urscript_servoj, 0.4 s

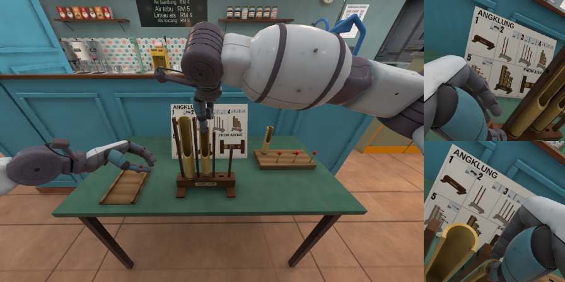R joints 135 30 -81 114 65 -98 87, 706 25 285, 1 1 -100, 99 -11 1, 0, tips 22 48 153, 25 68 155, 9 55 79. L joints 76 84 -47 127 95 -24 53, 637 226 176, 1 -83 -56, -100 -1 0, 20, tips 21 -38 153, 30 -78 154, 5 -78 155. Torso joints 288. Base. Head 0 33. Camera 265 0 517, 84 0 -55, 0 -100 0
servoj([2.3572, 0.5180, -1.4155, 1.9973, 1.1338, -1.7110, 1.5160]) # right
rq_move(255) # right
set_thumb([0.022, 0.048, 0.153]) # right
set_index([0.025, 0.068, 0.155]) # right
set_middle([0.009, 0.055, 0.079]) # right
servoj([1.3216, 1.4645, -0.8261, 2.2152, 1.6540, -0.4232, 0.9277]) # left
rq_move(212) # left
set_thumb([0.021, -0.038, 0.153]) # left
set_index([0.030, -0.078, 0.154]) # left
set_middle([0.005, -0.078, 0.155]) # left
set_torso([0.288])
set_base([0.000, 0.000, 0.0000])
set_head([0.0011, 0.5777])

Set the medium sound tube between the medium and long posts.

servoj([2.3547, 0.5170, -1.4168, 1.9972, 1.1314, -1.7103, 1.5171]) # right
rq_move(254) # right
set_thumb([0.024, 0.054, 0.152]) # right
set_index([0.026, 0.062, 0.153]) # right
set_index([0.030, -0.079, 0.154]) # left
